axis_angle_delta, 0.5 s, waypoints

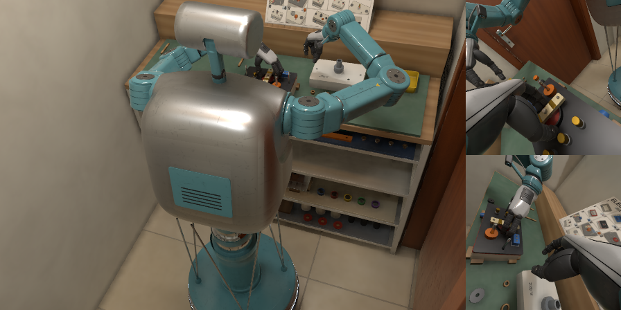R 578 -165 967, 0 0 -100, 67 74 0, 22, tips 23 42 124, 21 97 125, 4 61 125. L 538 8 888, -1 -1 -100, 18 98 -1, 47, tips 15 -16 124, 21 -79 126, 4 -76 125. Base. Camera -765 -413 1984, 60 29 -74, 32 -94 -10

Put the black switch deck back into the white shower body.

right position: 0.0 0.0 0.0; rotation: 0.17 0.35 -0.92 0.1; gripper: 2.1; thumb: 0.0 0.0 -0.1; index: 0.0 0.0 0.0; middle: 0.1 0.0 0.0
left position: -0.1 -0.1 0.1; gripper: 3.2; thumb: 0.1 -2.7 -0.6; index: -0.1 1.7 -0.3; middle: 0.1 1.0 -0.3
base: 0.0 0.0 0.0
